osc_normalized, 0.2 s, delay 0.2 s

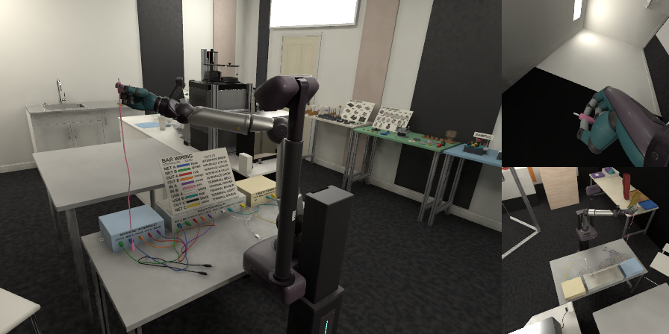R 462 476 776, -10 92 38, 99 11 0, 1, tips 18 35 106, 19 55 108, 7 45 62, -10 43 55, -22 42 51. Base. Camera -656 796 901, 73 -59 -34, -62 -78 4

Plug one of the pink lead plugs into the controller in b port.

[0.000, 0.000, 0.000, 0.000, 0.000, 0.000, 1.00, 0.000, 0.000, 0.000, 0.000, 0.000, 0.000, 0.000, 0.000, 0.000, 0.000, 0.000, 0.000, 0.000, 0.000, 0.000, 0.000, 0.000, 0.000]
